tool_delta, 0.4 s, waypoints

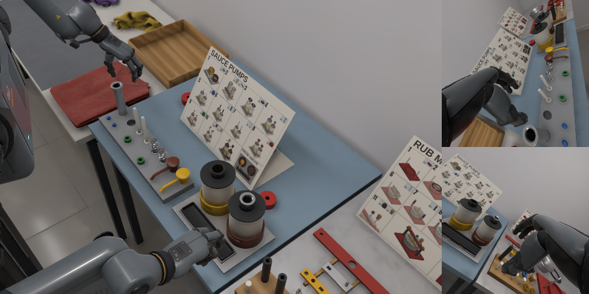R -47 855 460, 29 93 24, 71 -37 59, 70, tips 17 3 124, 27 90 125, 6 90 125, -13 40 67. L -322 874 1125, 1 100 0, -97 1 23, 60, tips 17 -9 124, 27 -84 125, 6 -85 125, -13 -40 66. Base. Camera 1967, 0 74 68, 100 0 0

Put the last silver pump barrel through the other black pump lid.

R500500500500500500499t500501500i500500500m500500500r500500499 L477539518499500498500t500500500i500499499m500500500r500500500 B500500500
